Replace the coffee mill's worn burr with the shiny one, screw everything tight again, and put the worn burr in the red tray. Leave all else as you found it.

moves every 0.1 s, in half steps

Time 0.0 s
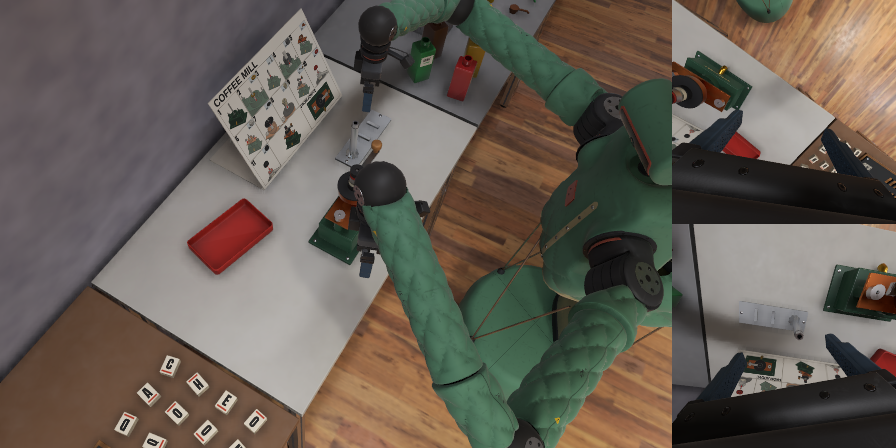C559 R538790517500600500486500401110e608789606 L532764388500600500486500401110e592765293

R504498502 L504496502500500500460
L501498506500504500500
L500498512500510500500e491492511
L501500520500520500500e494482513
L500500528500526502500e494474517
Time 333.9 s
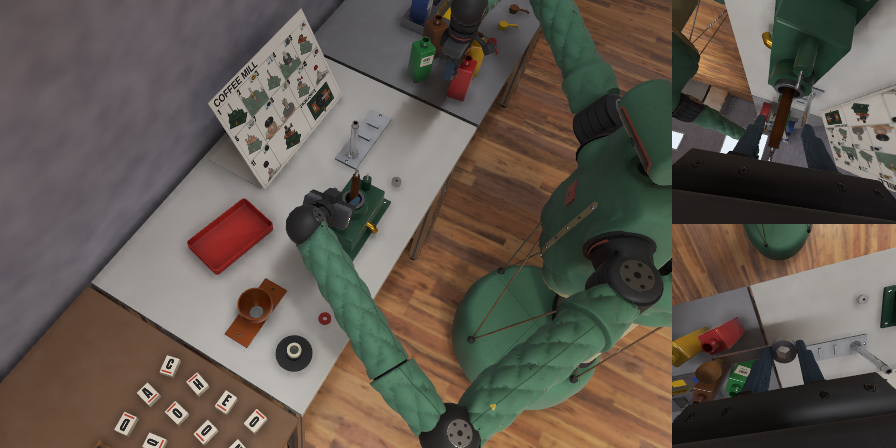C559 R593791538500600500450500414033e664774635 L524803445542555572412507547051e574797305

L511510509517510506500
L507506507513506506500
L506504503508502503500
hold
hold
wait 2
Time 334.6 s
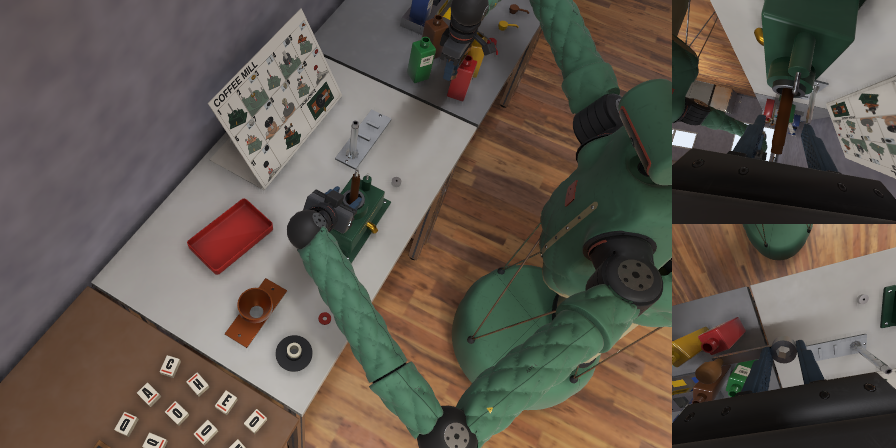C559 R593791538500600500450500414033e664774635 L525804446544550575414500550051e574802305

hold
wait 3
L504500502500502500493
L507502507
L509504511
L510506513
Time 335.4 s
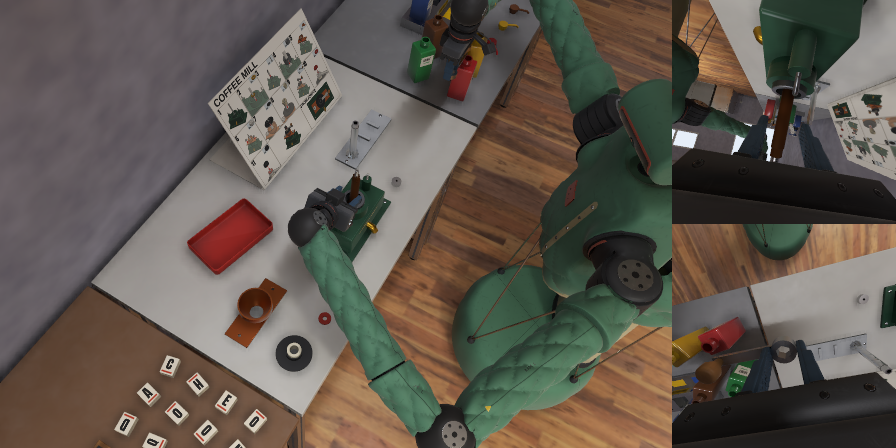C559 R593791538500600500450500414033e664774635 L526806448544550574414501551044e574803306

L512508516e493504509
L512510516
L514510516
L514512518
L512510516
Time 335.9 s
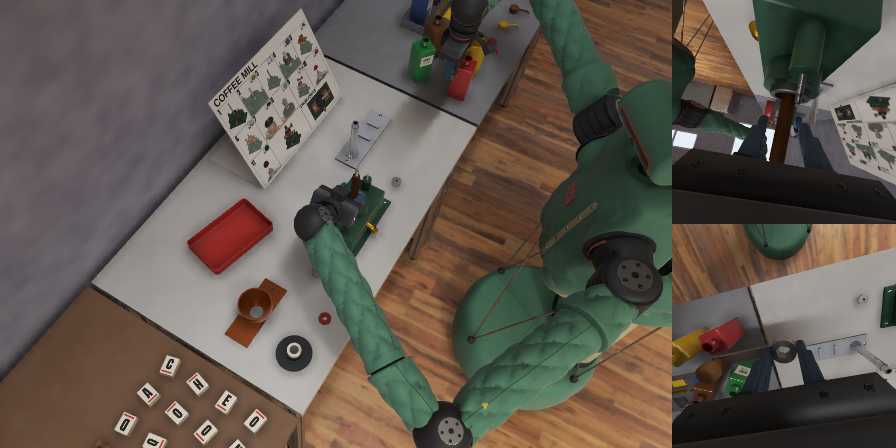C559 R593791538500600500450500414033e664774635 L529809453544550574414501551044e573804308

L510508513
L509504509
L507502507
L506500503
hold
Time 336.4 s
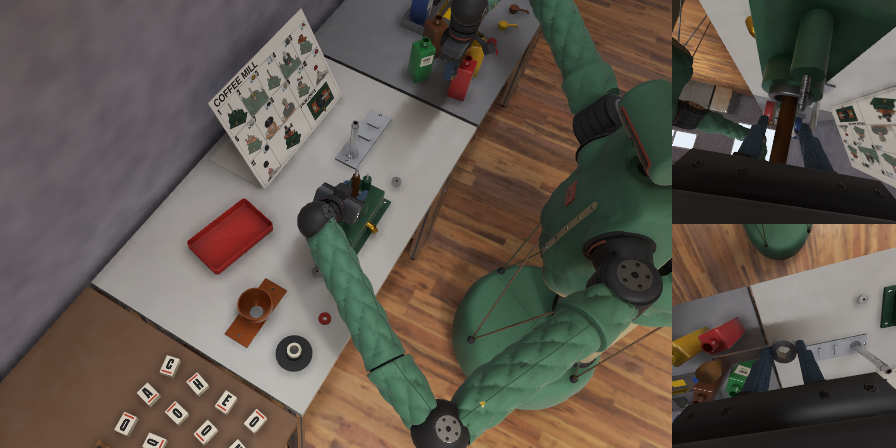C559 R593791538500600500450500414033e664774635 L531811455544550574414501551044e572805309

hold
L500496498502500500460
L502496498502500500460
L502498498500500500460
L502498498500500500473
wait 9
L502496498
L502492498
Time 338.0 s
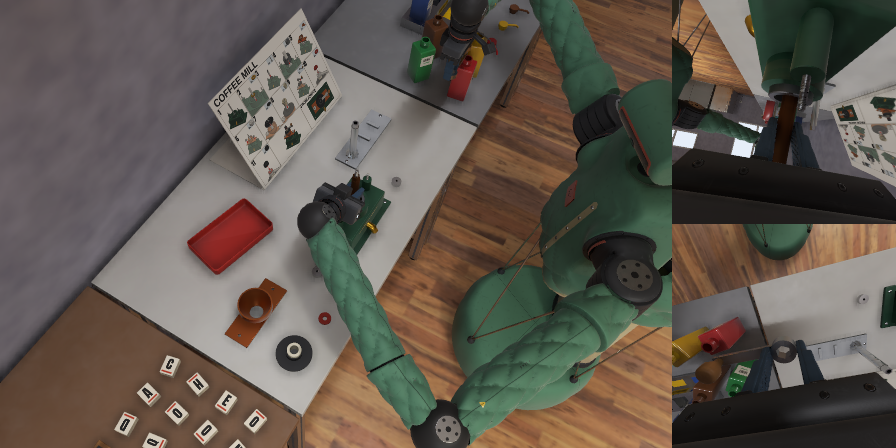C559 R593791538500600500450500414033e664774635 L531810455544550574414500551021e572805309

L502488498
L502482498
L502480496
L502480496
L501480496
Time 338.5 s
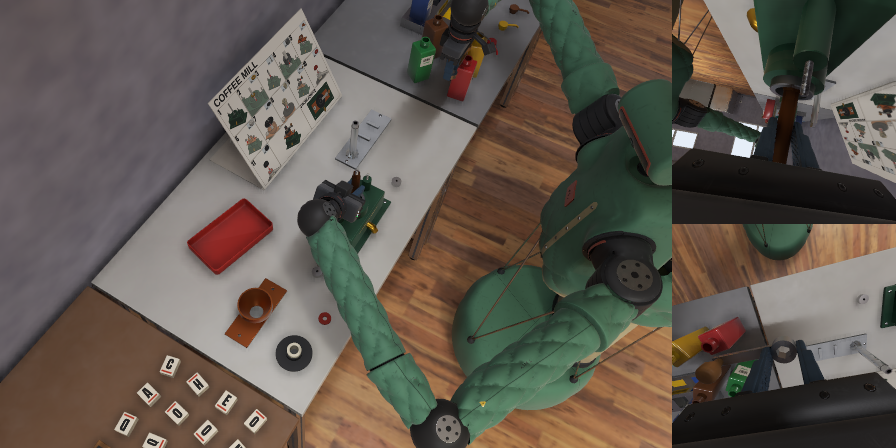C559 R593791538500600500450500414033e664774635 L531808455544550574414500551021e572804309

L500478498
L502478498
L500480498
L500484498
L501488496
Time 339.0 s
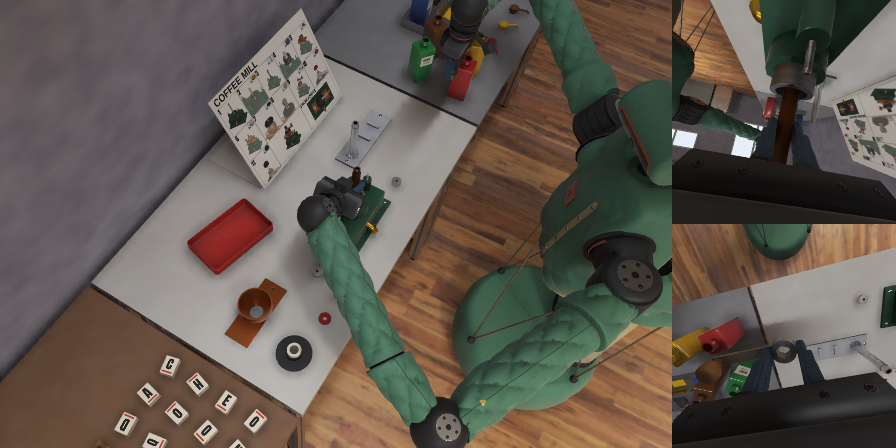C559 R593791538500600500450500414033e664774635 L531804456544550574414500551021e571803310

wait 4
L500494498
hold
hold
L500490498e495494505
L500486498
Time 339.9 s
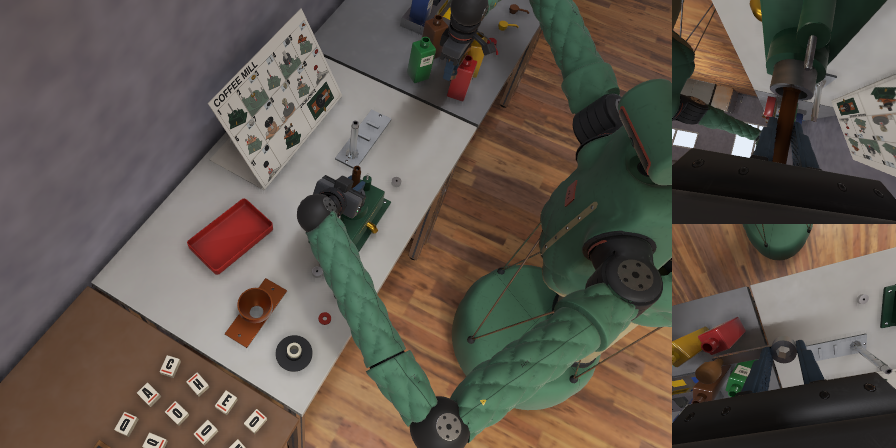C559 R593791538500600500450500414033e664774635 L531803456545550574414500551021e571802310

L501480496500498500500
L501478496
L500470498
L501470496
L501470496
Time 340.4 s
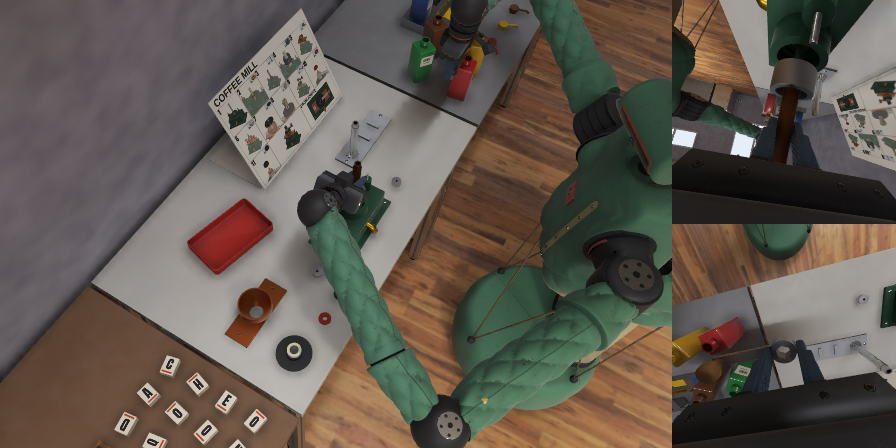C559 R593791538500600500450500414033e664774635 L531798455544550574414501551021e571800310

L500472498
L501472496
L501476496
L501480496
L502482496e495494507
